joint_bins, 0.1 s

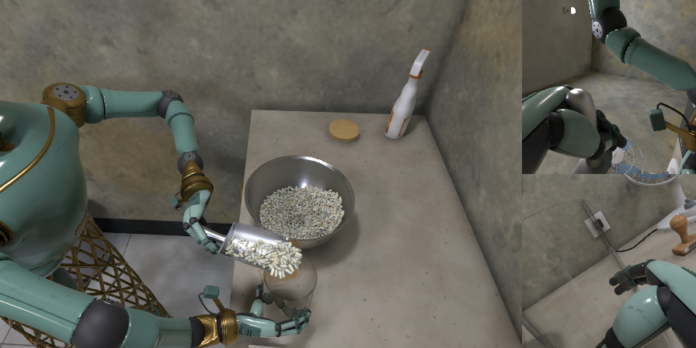R joints 85 17 26 75 -33 60 67, 560 -102 66, 58 79 -20, 81 -59 1, 81, tips 13 -18 99, 18 89 103, 3 88 106. L joints 67 38 97 110 -17 2 -125, 419 -69 191, 58 -62 -53, 18 73 -66, 0, tips 12 -44 100, 17 -33 102, 4 -40 104. Torso joints 778. Camera 522 -409 771, -3 68 -73, 100 5 0

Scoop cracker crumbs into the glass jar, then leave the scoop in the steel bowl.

128 128 128 128 128 128 128 249 128 128 128 128 128 128 128 128 128 131 127 125 128 129 130 129 0 128 128 128 128 128 128 128 128 128 128
